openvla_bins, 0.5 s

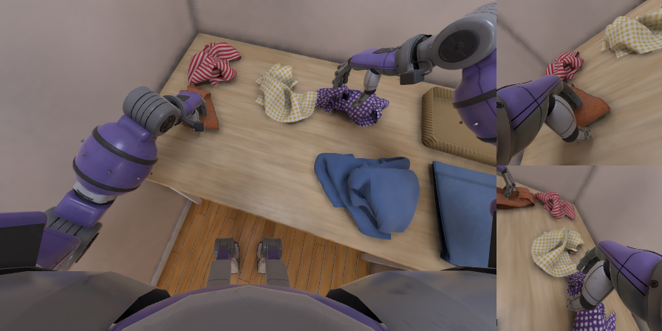R 261 -192 468, 0 37 93, -50 -81 32, 55, tips 15 12 124, 21 82 125, 4 82 125, -13 83 122. L -148 -137 545, 1 30 95, -14 94 -30, 46, tips 15 -18 124, 21 -78 125, 4 -80 125, -12 -80 122. Base. Head 0 69. Camera 1297, 0 -36 -93

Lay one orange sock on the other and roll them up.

128 128 128 128 128 128 146 128 128 128 128 128 128 128 128 128 128 128 128 127 134 144 128 128 128 132 128 132 128 128 127 128 128 128 129 128 128 128 128 128 128 128 128
